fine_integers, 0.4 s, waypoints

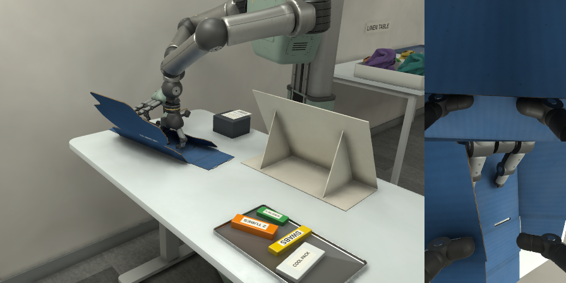R 533 -143 809, 51 26 -82, 73 38 57, 39, tips 0 -29 128, 23 101 131, 0 28 131, -23 100 131. L 483 -3 753, 1 0 -100, -46 89 -1, 39, tips 0 29 129, 23 -102 130, 0 -28 130, -23 -101 130. Base. Camera 822 1364 1361, -32 -87 -38, -94 34 2
53253,-14300,80908,14200,23317,7371,3888,0,-2874,12774,2303,10076,13086,0,2783,13069,-2303,10034,13123,48312,-263,75293,-7465,30454,-70,3945,0,2912,12875,2303,-10186,12990,0,-2804,13024,-2303,-10127,13043,0,0,0

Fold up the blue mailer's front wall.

52674,-14729,81108,14163,23358,7347,4025,0,-2967,13060,2303,10292,12884,0,2866,13033,-2303,10284,12896,48139,-118,74066,-7399,30526,-81,4679,0,3102,13185,2303,-10478,12698,0,-3384,13527,-2303,-10327,12844,-51,2,-2
